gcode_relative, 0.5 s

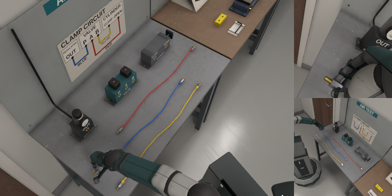R 251 -403 63, 17 14 -98, 10 -99 -13, 11, tips 15 35 124, 22 60 126, 4 60 125. Base. Camera 286 31 1238, -29 -45 -85, -83 55 -1

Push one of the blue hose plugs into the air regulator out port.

G91 G1 X-16.4 Y-29.0 Z10.7 A9.4 B-2.4 C-17.3 S0.0
M100 (thumb) 1.3 -0.5 -0.3
